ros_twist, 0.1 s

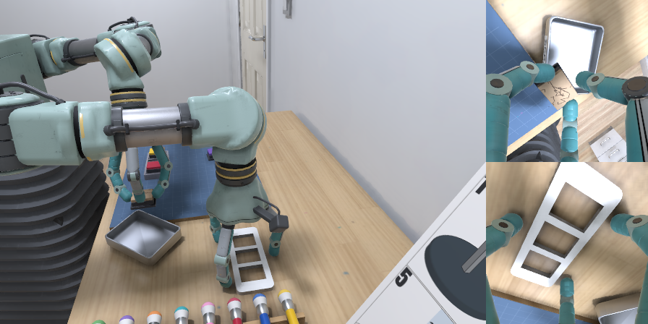R 641 -335 14, -1 0 -100, -98 -19 1, 99, tips 0 -58 147, 49 29 147, -50 29 147. L 464 -258 86, 7 -35 -93, 19 -91 36, 32, tips 0 19 143, 24 -9 146, -25 -10 145. Base. Camera 668 -758 412, -3 88 -47, 100 2 -3

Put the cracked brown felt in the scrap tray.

right_twist: {linear: {x: 0.000, y: 0.000, z: 0.000}, angular: {x: 0.00, y: 0.00, z: 0.00}}
right_gripper: {position: 0.099}
right_thumb: {thumb_x: 0.000, thumb_y: 0.000, thumb_z: 0.000}
right_index: {index_x: 0.000, index_y: 0.000, index_z: 0.000}
right_middle: {middle_x: 0.000, middle_y: 0.000, middle_z: 0.000}
left_twist: {linear: {x: 0.010, y: -0.068, z: -0.035}, angular: {x: 0.00, y: 0.00, z: 0.00}}
left_gripper: {position: 0.017}
left_thumb: {thumb_x: 0.000, thumb_y: 0.000, thumb_z: 0.000}
left_index: {index_x: 0.000, index_y: 0.000, index_z: 0.000}
left_middle: {middle_x: 0.000, middle_y: 0.000, middle_z: 0.000}
cmd_vel: {linear: {x: 0.000, y: 0.000}, angular: {z: 0.00}}
